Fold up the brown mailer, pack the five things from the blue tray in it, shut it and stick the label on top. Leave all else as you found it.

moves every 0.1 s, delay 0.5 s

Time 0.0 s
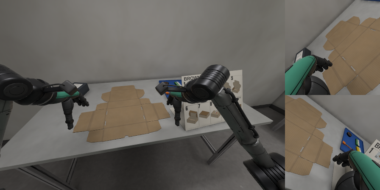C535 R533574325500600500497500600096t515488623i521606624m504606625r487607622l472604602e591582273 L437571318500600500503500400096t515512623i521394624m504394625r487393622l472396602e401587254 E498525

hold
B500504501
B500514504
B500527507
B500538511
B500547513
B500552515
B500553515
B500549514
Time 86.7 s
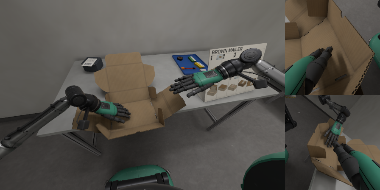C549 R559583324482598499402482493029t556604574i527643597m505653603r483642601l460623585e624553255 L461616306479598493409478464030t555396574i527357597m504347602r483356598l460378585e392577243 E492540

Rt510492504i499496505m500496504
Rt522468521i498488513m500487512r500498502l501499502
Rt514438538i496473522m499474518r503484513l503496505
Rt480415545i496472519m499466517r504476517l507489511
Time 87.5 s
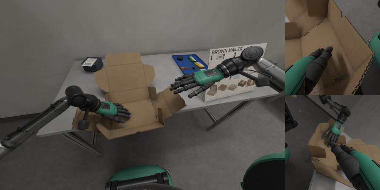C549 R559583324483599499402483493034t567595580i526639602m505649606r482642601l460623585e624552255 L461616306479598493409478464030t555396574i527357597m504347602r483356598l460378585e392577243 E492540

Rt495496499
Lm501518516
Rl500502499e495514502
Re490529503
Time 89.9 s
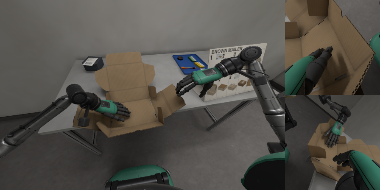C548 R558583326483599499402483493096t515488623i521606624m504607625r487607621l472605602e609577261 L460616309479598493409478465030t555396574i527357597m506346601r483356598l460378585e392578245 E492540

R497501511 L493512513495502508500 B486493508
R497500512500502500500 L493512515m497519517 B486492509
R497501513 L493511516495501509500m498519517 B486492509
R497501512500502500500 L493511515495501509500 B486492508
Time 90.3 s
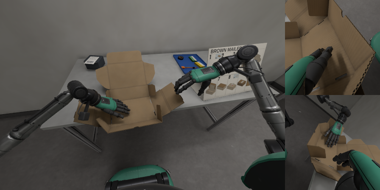C548 R557583329483599500402483496096t515488623i521606624m504607625r487607621l472605602e608577263 L459616314479598494408478467030t555396574i527357597m506346601r483356598l460378585e394578248 E492540

R497501512 L493512515496501508500m497519517 B485492508
R497500512500502500500 L493512515496501508500 B485492508
R498500511 L494512514 B486493508
R498501511500502500500 L494512513495501508500m497519517 B488493507
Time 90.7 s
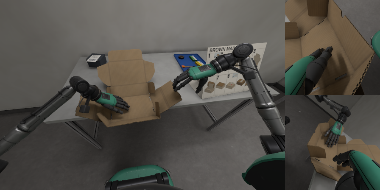C548 R556583333483599500401483498096t515488623i521606624m504607625r487607621l472605602e607577266 L457616321479598494407478470030t555396574i527357597m505346601r483356598l460378585e396578253 E492540

R497501511 L494512513m497520517 B488493507
R498501510500501500500 L494512512 B489494507
R499501508500501500500 L494512509496500509500 B490495506
R498501507500501500500 L494512508m496519517 B492496504
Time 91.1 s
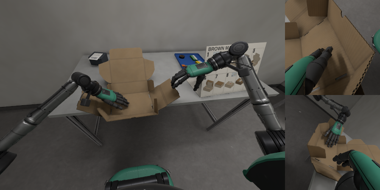C548 R555583338483599500401483501096t515488623i521606624m504607625r487607621l472605602e605576270 L456616328479598495407478472030t555396574i527357597m505346602r483356598l460378585e399577257 E492540

R498501507 L495512507496500508500 B493496504
R498501506500501500500 L495512505496500508500 B495497503
R499501505 L496512503 B497498502
L496512501 B498499501
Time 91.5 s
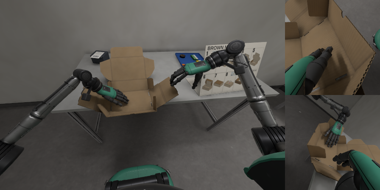C548 R554583341483599501401483502096t515488623i521606624m504607625r487607621l472605602e603576272 L455616333479598495406478474030t555396574i527357597m505347602r483356598l460378585e401577261 E492540

hold
L496512500m496520517
hold
hold
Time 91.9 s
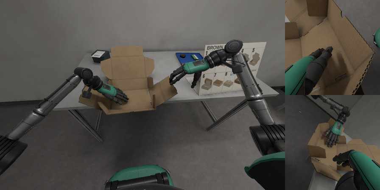C548 R554583343483599501402483503096t515488623i521606624m504607625r487607621l472605602e603575274 L454616336478598495406478475030t555396574i527357597m504346602r483356598l460378585e403576263 E492540

hold
R488502509500497500500t500510501i500495501m500494500r500493500l500496502 L500501502500500500500
R476503516501495499500t500515501i500489501m500489500r500488500l500492504
R466504522501492499500t500515501i500488501m500488500r500487500l500492504
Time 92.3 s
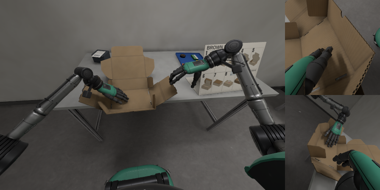C548 R554583343483599501402483504096t515488623i521606624m504607625r487607621l472605602e603575274 L454616336478598496406478475030t555396574i527357597m505347602r483356598l460378585e404576263 E492540

R462505525502491499500t500512500i500488500m500488500r500487500 Lm499508506
R459505527502490499500t500513500i500488500m500488500r500487500l501494503 Lm499506505
R459505528502491499500t500513500i500489500m500488500r500487500l501491503 L497505499m500505504
R459506528502491499500t500512500i500489500m500488500r500488500l500486502 Lm500503503
R461508526502491499500t500510500i500488500m500488500r500488500l500486501 Lm500503503
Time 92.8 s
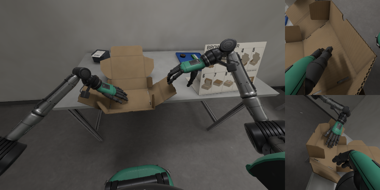C549 R549583346483599501401483500088t515497624i521600625m504601625r487600621l472600604e599575277 L455615337482598498405482475025t555396574i527357597m502357611r483356598l460378585e403576261 E492540

R470515518502494500500t500509500i500488500m500488500r500489500l500489500 Lm501502502
R481523511502497500500t500500499i500498500m500499500r500496500l500493500
R490530505t501510498i500494499m500497499r500497500l500492500 Lm500502502
R493531502t500502500i500496500m500496500l500497500 Lm500501501
